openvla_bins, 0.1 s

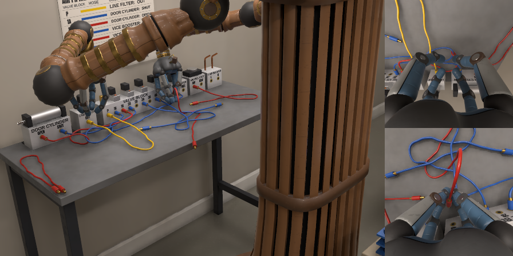R -81 -131 2079, 23 97 0, -90 22 37, 10, tips 0 -7 182, 10 4 184, 0 22 179, -14 0 181. L -375 -71 1757, 1 90 43, -4 43 -90, 33, tips 0 26 179, 26 0 179, 0 -27 179, -27 0 179. Base. Camera 766, -4 -92 -40

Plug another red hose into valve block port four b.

128 125 127 133 127 130 0 128 128 128 129 128 128 128 128 128 130 128 129 128 128 128 128 128 128 43 128 128 128 128 128 128 128 128 128 128 128 128 128 128 128
